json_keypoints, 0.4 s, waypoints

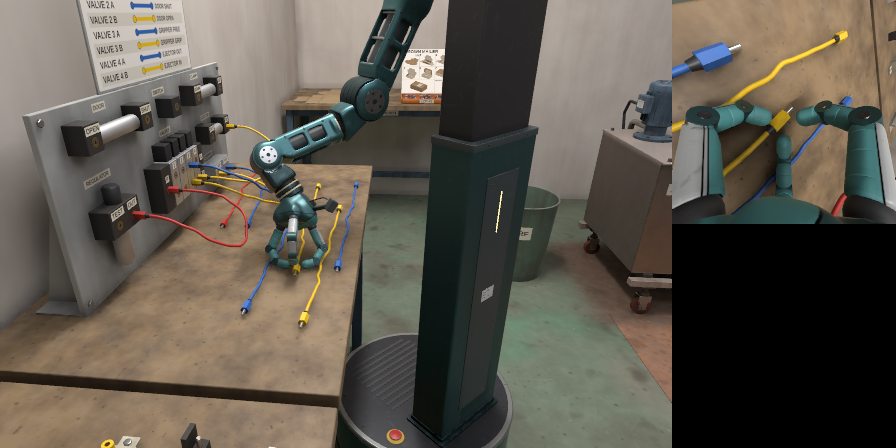R 18 417 812, -52 41 -75, 25 91 33, 32, tips 0 -25 137, 21 12 136, -21 12 137. Base. Camera -690 864 1290, 71 -56 -42, -62 -78 -2
{"arm": {"points": [80.2, 367.2, 902.1, 11.7, 392.9, 803.4, 24.8, 440.6, 820.7], "thumb": [0.0, -24.6, 136.8], "index": [20.9, 12.1, 136.3], "middle": [-21.4, 12.4, 136.6]}, "base": [0.0, 0.0, 0.000]}

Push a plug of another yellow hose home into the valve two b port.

{"arm": {"points": [78.1, 366.5, 897.4, 9.9, 391.5, 798.3, 23.0, 439.9, 815.7], "thumb": [0.0, -24.3, 136.3], "index": [21.0, 12.2, 136.3], "middle": [-22.2, 12.6, 136.9]}, "base": [-0.1, 0.0, 0.001]}
